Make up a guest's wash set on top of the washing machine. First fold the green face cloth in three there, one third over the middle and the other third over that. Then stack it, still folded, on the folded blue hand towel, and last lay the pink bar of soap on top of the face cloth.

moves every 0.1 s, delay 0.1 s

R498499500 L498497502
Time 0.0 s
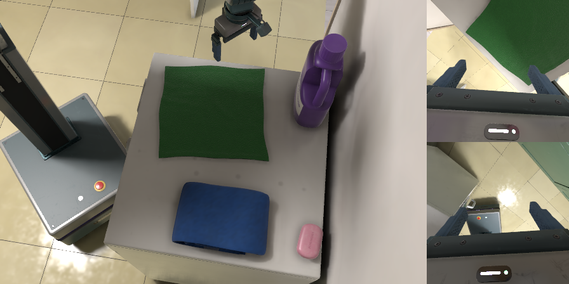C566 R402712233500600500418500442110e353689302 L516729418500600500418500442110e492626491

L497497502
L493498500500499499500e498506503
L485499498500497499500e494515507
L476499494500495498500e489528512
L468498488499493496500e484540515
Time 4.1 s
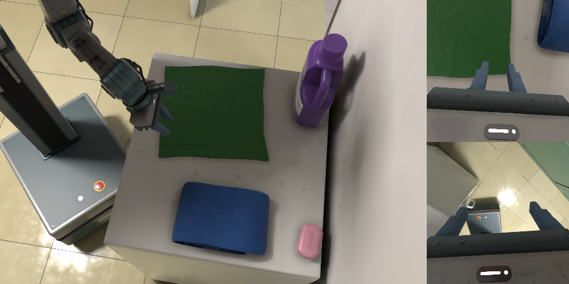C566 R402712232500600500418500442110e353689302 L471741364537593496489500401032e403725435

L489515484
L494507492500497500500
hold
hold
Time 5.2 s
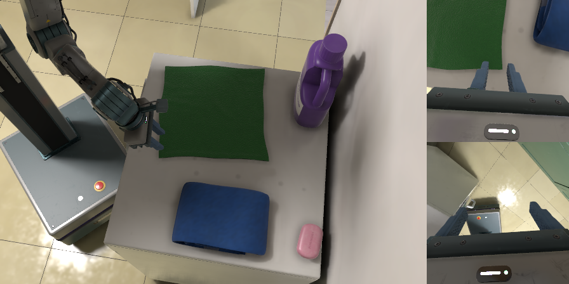C566 R402712232500600500418500442110e353689302 L467746358537593499496500400032e393724426

L500499501
hold
hold
L500506501
L501513500
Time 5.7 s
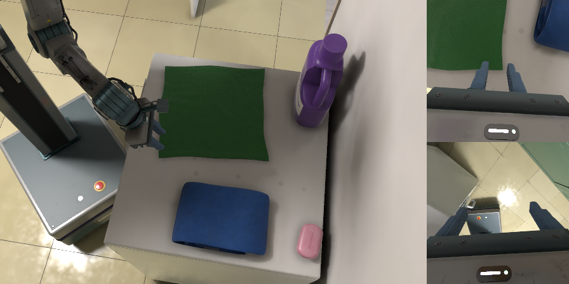C566 R402712232500600500418500442110e353689302 L467746358537593499495500400032e393724426

L502521500
L502524500
L502525500
L502525500
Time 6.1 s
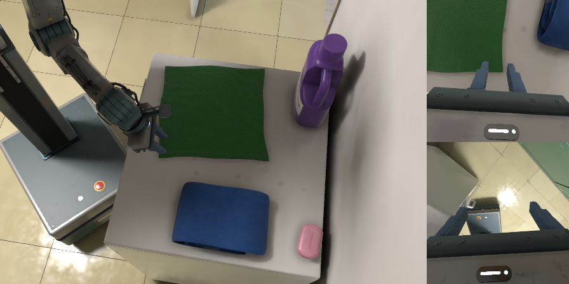C566 R402712232500600500418500442110e353689302 L468753358537593499496501400032e394724428

L502524500
L502522500
L501519500
L500516500
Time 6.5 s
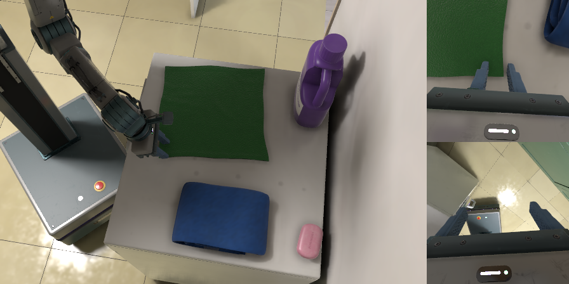C566 R402712232500600500418500442110e353689302 L469761358537593499496501400032e395724430

L500513500
L500512500
L500508501
hold
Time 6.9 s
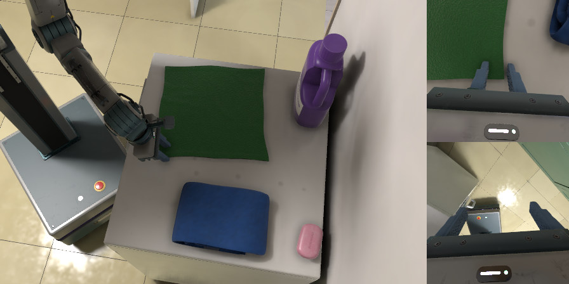C566 R402712232500600500418500442110e353689302 L469766357537593499496500400032e395724431

hold
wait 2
L500501502500499500489
L500501504499499500482
L500501506
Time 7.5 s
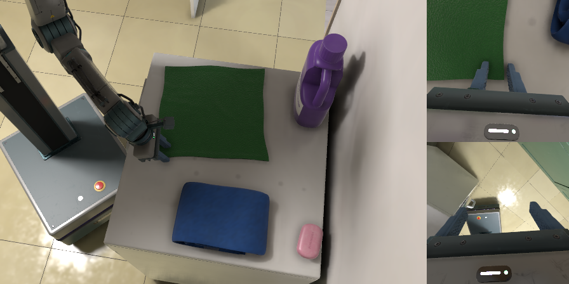C566 R402712232500600500418500442110e353689302 L469766357537593499496500400032e395724431

L500501507500500500477
L499501506
L499501506500500500495
L499501506
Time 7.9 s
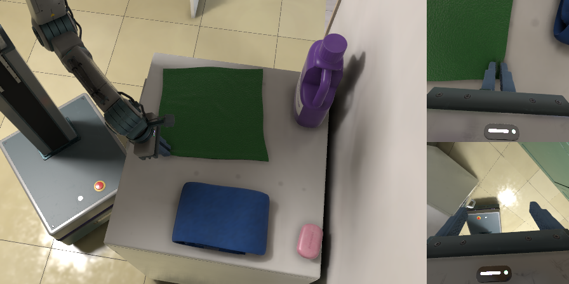C566 R402712233500600500418500442110e353689302 L469766359538593499496500400008e395724432

hold
L500501505
hold
L500501503
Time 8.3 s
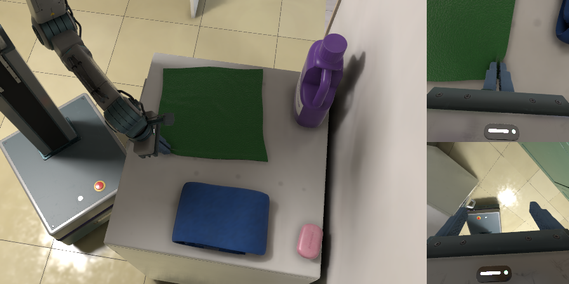C566 R402712232500600500418500442110e353688302 L469766360538593498496500400004e395724434

hold
hold
L500495506
L500489511
L499485520
